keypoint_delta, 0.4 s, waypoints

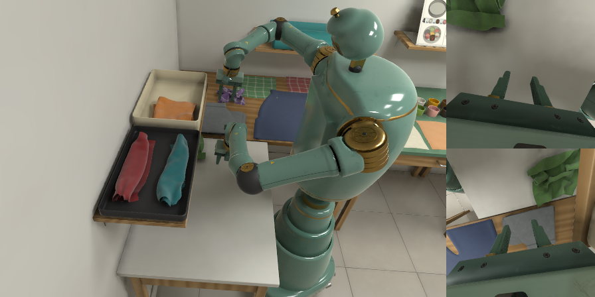R 54 750 1150, -8 100 1, -100 -8 5, 44. L 54 921 914, -16 96 21, 99 17 -1, 44. Base. Camera 1028, 4 68 73, 100 -5 0

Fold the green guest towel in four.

R499605500 L499499500501501501501501501 B500500500
